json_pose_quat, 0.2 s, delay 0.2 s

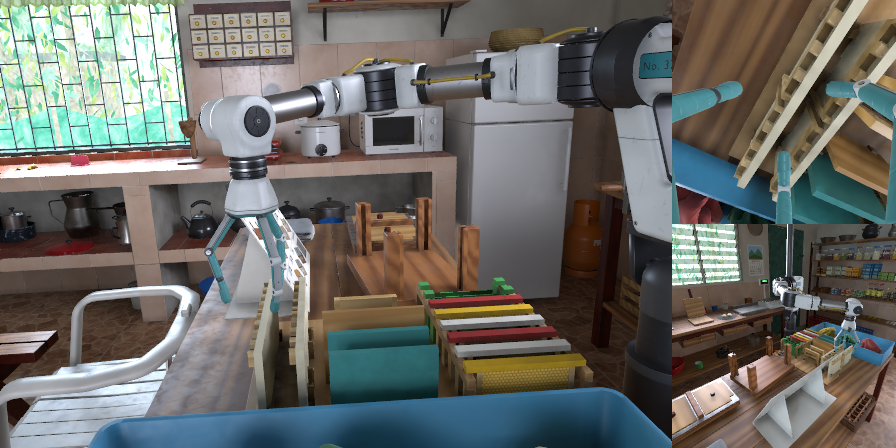R 596 -258 164, 0 0 -100, -98 18 0, 96, tips 0 -55 200, 47 27 200, -47 27 200. Base. Camera 634 544 496, -21 -94 -26, -97 22 -4
{"arm": {"position": [0.596, -0.258, 0.164], "rotation": [0.000, -0.642, 0.767, 0.001], "gripper": 0.096, "thumb": [0.000, -0.055, 0.200], "index": [0.047, 0.027, 0.200], "middle": [-0.047, 0.027, 0.200]}, "base": [0.000, 0.000, 0.000]}

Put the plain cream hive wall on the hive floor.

{"arm": {"position": [0.596, -0.257, 0.163], "rotation": [0.001, -0.642, 0.767, 0.001], "gripper": 0.074, "thumb": [0.000, -0.046, 0.200], "index": [0.040, 0.022, 0.200], "middle": [-0.040, 0.022, 0.200]}}
